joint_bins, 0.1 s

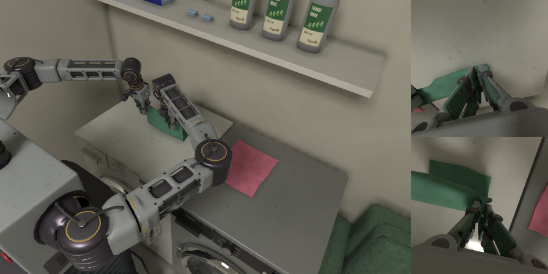R joints 90 22 -90 86 -100 85 64, 638 -14 991, 20 0 -98, 0 -100 0, 8. L joints 87 40 -85 95 -102 86 -125, 638 152 992, 21 -1 -98, 1 100 -1, 5. Torso joints 340. Camera -50 -569 1788, 62 35 -70, 55 -83 7

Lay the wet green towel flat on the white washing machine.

124 131 126 135 130 127 132 17 128 132 120 135 131 124 132 10 128
